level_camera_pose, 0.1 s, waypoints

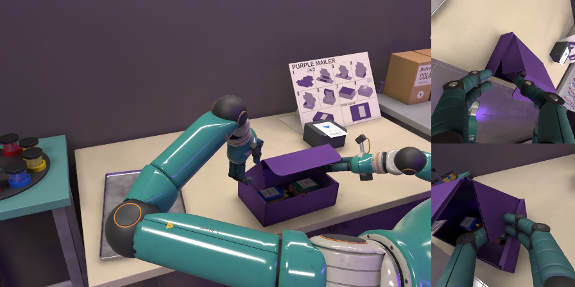R 326 605 956, -74 41 53, 66 28 70, 1, tips 0 -9 145, 12 9 146, -12 10 147. L 86 513 807, 25 86 45, 54 -51 67, 38, tips 0 28 145, 12 -27 147, -12 -27 147. Base. Camera 713, 0 48 88, 100 1 0
R581651489426541553566528570001t500500500i500500500m500500500 L521628452525586545554449567038t500500500i500500500m500500500 B500500500

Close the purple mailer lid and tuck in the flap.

R581652489426542552565529570000t500511495i500497499m500486494 L546621467518594531478473594050t500506500i500494500m500494500 B501500500
